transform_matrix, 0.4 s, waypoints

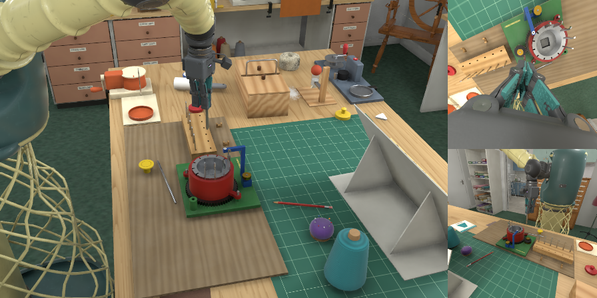R 591 -210 274, 0 0 -100, -74 -67 0, 2. Base. Camera 218 -1276 919, 31 75 -58, 92 -38 0
matrix: 0.675 -0.738 0.000 0.591 -0.738 -0.675 0.004 -0.210 -0.003 -0.002 -1.000 0.274; gripper: 0.002
base: 0.000 0.000 0.000

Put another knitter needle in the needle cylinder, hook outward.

matrix: 0.944 -0.330 -0.002 0.561 -0.330 -0.944 0.001 -0.262 -0.002 0.000 -1.000 0.275; gripper: 0.000
